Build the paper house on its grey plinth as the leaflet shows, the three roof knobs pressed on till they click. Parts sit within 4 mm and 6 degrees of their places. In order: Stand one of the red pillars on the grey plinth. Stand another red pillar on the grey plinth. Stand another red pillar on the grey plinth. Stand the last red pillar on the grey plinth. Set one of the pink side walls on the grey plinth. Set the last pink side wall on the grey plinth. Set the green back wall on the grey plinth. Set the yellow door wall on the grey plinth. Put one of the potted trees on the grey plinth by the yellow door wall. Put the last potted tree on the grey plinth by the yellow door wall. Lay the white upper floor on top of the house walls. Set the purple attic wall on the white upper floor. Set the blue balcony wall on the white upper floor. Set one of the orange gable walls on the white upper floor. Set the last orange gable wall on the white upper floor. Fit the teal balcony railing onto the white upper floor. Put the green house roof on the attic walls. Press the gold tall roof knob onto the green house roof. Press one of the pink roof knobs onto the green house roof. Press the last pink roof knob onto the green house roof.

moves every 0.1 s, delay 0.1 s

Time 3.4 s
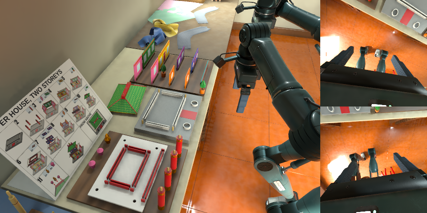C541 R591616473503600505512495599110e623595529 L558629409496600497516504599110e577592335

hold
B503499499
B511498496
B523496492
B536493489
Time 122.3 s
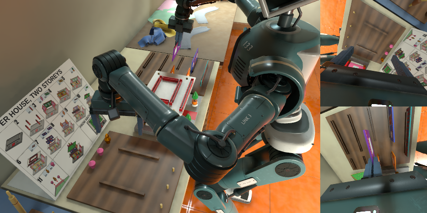C541 R522645531494600501595506470003e589593570 L466633372504600496401504512110e522598326

R484486448503499507500e463482483
R484488448502500506500e461481479
R484489449502500506500e461482475
R484490449502500507500
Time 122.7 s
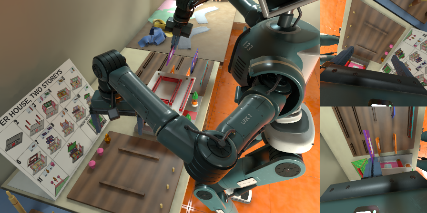C541 R516639509485599505594516471003e574586562 L466633372504600496401504512110e522598326

R485490448503499507500
R486491447503499507500
R487493446503500507500
R486495445502500507500e466486454
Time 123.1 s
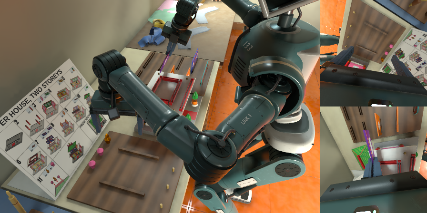C541 R509635487475596509592526472003e557579549 L466633372504600496401504512110e522598326

R485497446502499507500e469488450
R486501450502499506500e474492453
R488505457502500505500
R492510473501500503500
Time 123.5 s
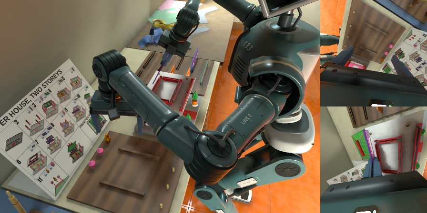C541 R503634464466593513590536474003e544574529 L466633372504600496401504512110e522598326

R496514488
R498513498
R499509501500500501500
R499505501
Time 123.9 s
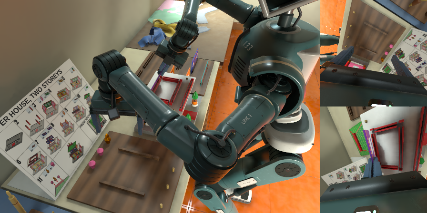C541 R501639457464592514588539474003e539576521 L466633372504600496401504512110e522598326

R500503500
hold
hold
hold
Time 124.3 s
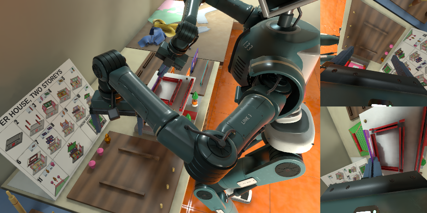C541 R501641457463592514588539474003e539577521 L466633372504600496401504512110e522598326

R500502500
R500504499500499500500
R500506500
R500507501
R501505500500500499500
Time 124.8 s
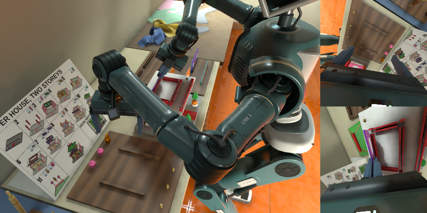C541 R501642457463592514588539475003e539577521 L466633372504600496401504512110e522598326

R502502500499501497500
R498500500498501491500
R494499502496501485500
R491500501494501482500
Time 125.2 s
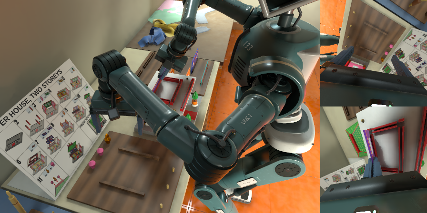C541 R501643457468594513590534473003e538579521 L466633372504600496401504512110e522598326

R490500500494501482500
R490501499495500484500
R492501499495500487500
R495504501495501491500
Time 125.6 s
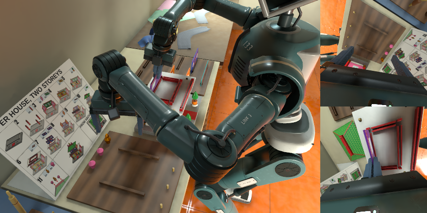C541 R497642457494600505595507471003e536584520 L466633372504600496401504512110e522598326

R497506502494501495500
R498507504495500498500
R499506505497500499500
R500504503
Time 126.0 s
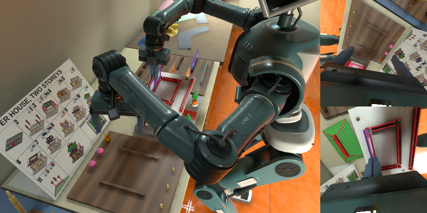C541 R495644458503600497595496470003e535588522 L466633372504600496401504512110e522598326

hold
R500502501
hold
hold
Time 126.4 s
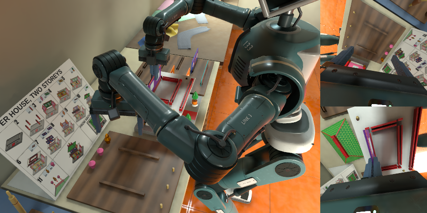C541 R495644459504600496595495470003e536589523 L466633372504600496401504512110e522598326

hold
R500502501500500500514
R500502501500500500506
hold
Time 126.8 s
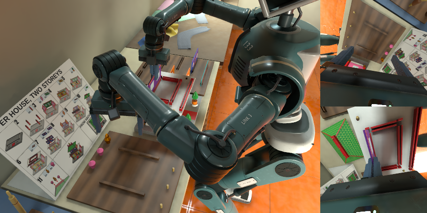C541 R495645459504600496595495470007e536589523 L466633372504600496401504512110e522598326

hold
hold
hold
R500497500500500500523
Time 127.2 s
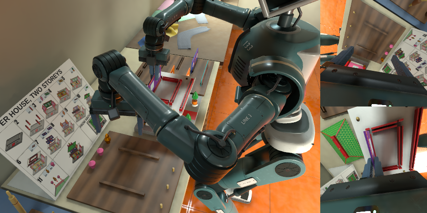C541 R495645459504600496595495470007e536589523 L466633372504600496401504512110e522598326

R500491499
R501483500
R502473502
R504470508
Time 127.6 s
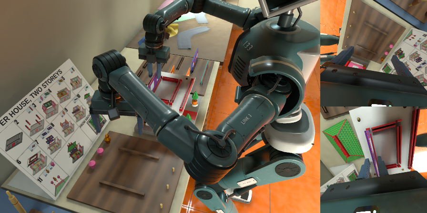C541 R496641459504600496595495470027e536587523 L466633372504600496401504512110e522598326

R509478518
R516491529
R521502539
R524509544
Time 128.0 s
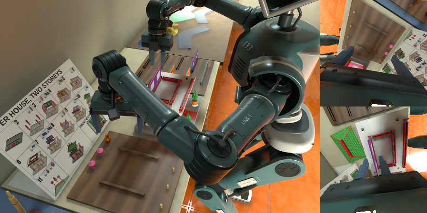C541 R499632466503600496595495470030e540583529 L466633372504600496401504512110e522598326

R527513545e529506542
R528513544e532507540
R529513544e536508539
R529514546
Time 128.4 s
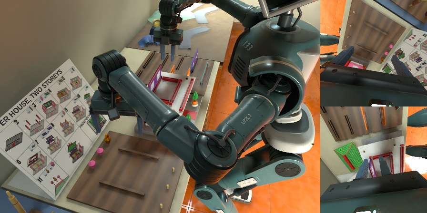C541 R510637484503600496595496470030e552586547 L466633372504600496401504512110e522598326

R527514547
R526513546
R526513546
R527512546
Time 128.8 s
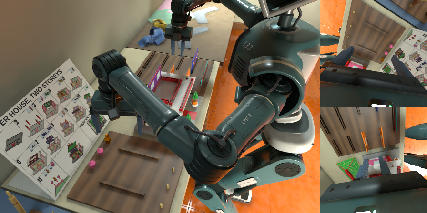C541 R522643504503600496595496470030e570591562 L466633372504600496401504512110e522598326

R526511545
R525510545
R524511546
R524512547
